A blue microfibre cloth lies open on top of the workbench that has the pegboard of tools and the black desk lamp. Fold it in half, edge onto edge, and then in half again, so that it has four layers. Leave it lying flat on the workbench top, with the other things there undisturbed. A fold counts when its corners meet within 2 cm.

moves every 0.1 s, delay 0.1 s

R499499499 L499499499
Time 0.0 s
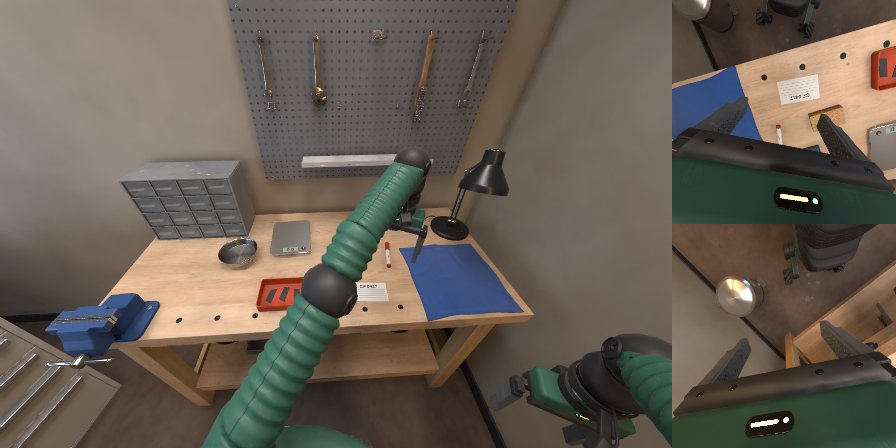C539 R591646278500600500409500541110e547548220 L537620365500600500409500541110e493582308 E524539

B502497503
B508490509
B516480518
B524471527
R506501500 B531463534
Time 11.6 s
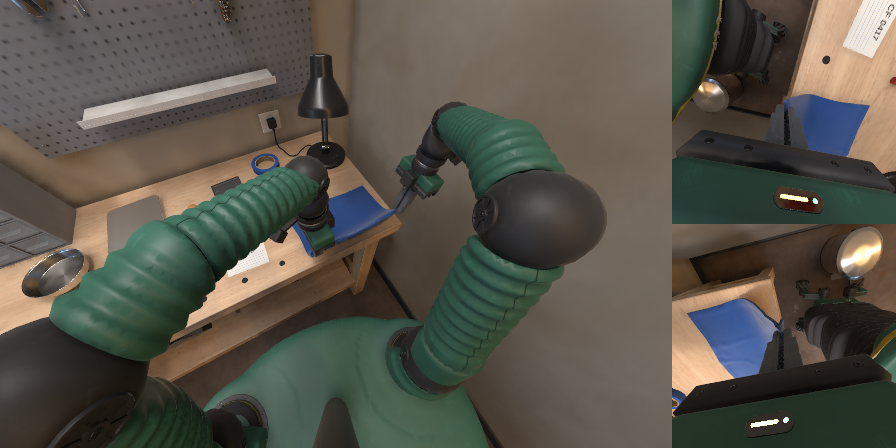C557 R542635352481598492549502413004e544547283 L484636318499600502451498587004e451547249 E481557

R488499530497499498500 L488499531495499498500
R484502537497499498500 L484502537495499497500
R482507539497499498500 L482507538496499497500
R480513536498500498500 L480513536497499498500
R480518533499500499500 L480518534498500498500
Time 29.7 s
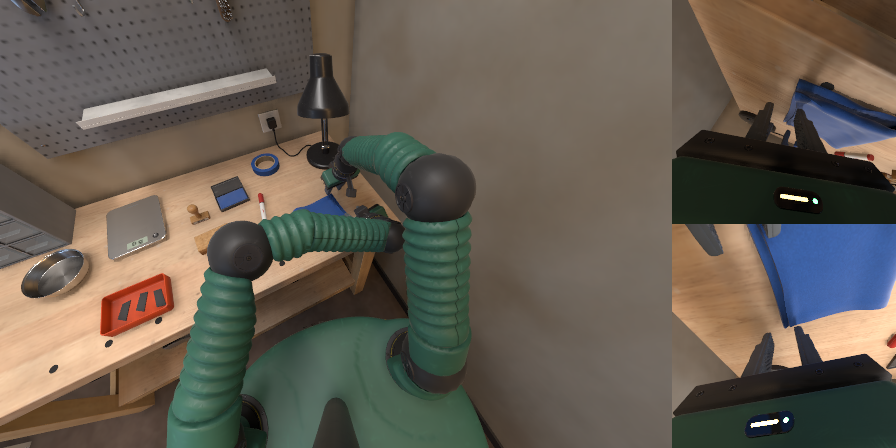C557 R493655390480591535413500450034e528557299 L510655363476565572416522451035e461577287 E481557

R508466482500500500510 L490466474500500500510
R508469482 L491469472e487478482
R508474484500500500503 L491473474500499500503
R506481489 L493480481
R504487492 L495487488
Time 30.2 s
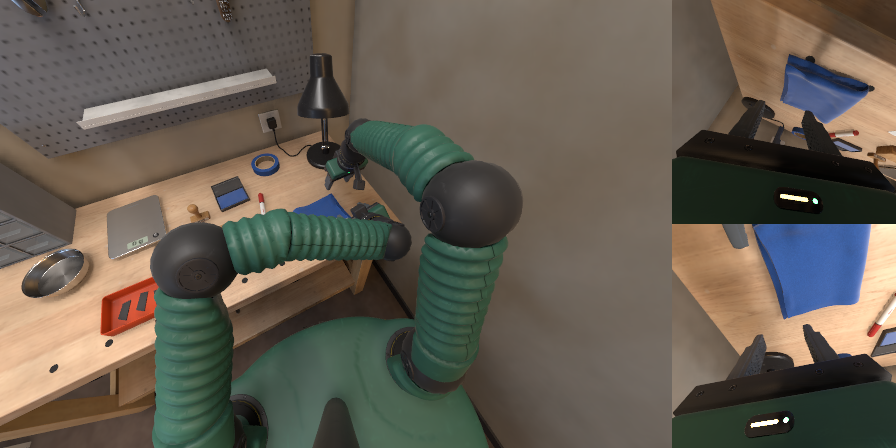C557 R497639383479591536413500450060e532550288 L506639351476565572416523452060e454565278 E481557

L497494494
hold
hold
hold
hold
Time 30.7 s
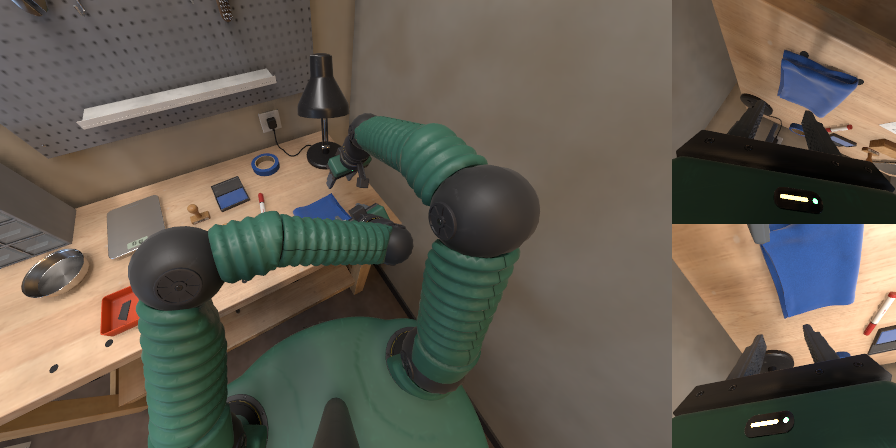C557 R498637381479591536413500450060e533549285 L505636348476565572416523451060e453562275 E481557

hold
hold
R498498498 L499498499
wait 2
R500498499
hold
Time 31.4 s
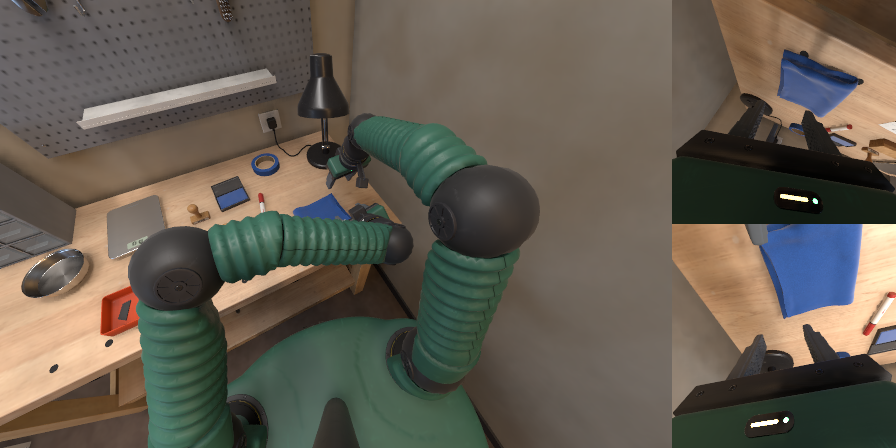C557 R498637381479591536413500450060e533548285 L505636348476565572416523451060e453562275 E481557

hold
hold
hold
hold
hold
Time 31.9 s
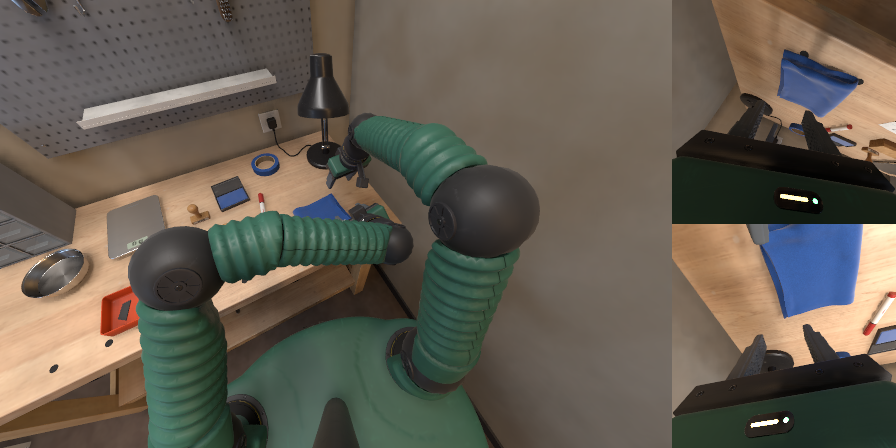C557 R498636381479591536413500450060e533548285 L505636348476565572416523451060e453562275 E481557

hold
hold
hold
hold
hold
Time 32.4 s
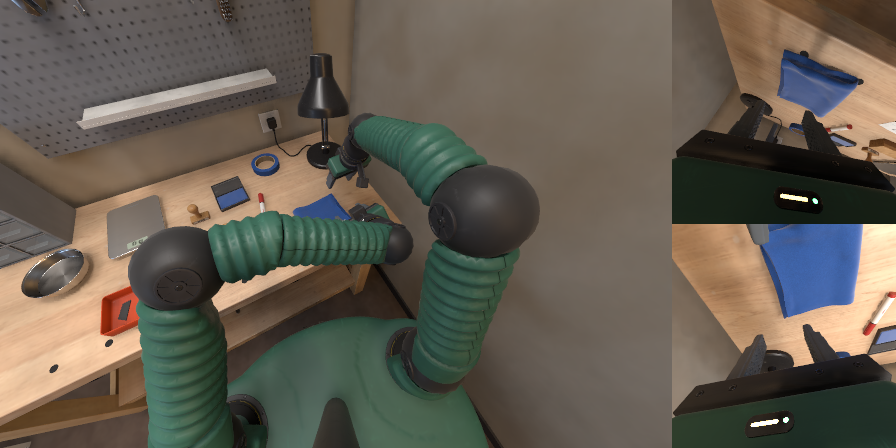C557 R498636381479591536413500450060e533548285 L505636348476565572416523451060e453562275 E481557

done
